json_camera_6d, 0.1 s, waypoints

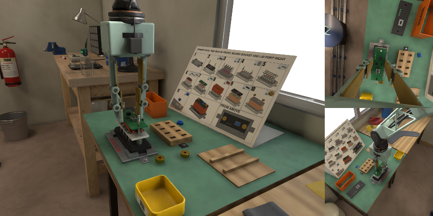R -96 9 622, -3 94 34, 88 -14 46, 46. Camera 325, 2 -94 -34
{"arm": {"position": [-0.096, 0.009, 0.622], "rotation": [-0.479, -0.313, 0.820, 0.878, -0.142, 0.458], "gripper": 0.046}}

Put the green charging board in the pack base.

{"arm": {"position": [-0.096, 0.014, 0.624], "rotation": [-0.483, -0.314, 0.818, 0.875, -0.146, 0.461], "gripper": 0.037}}
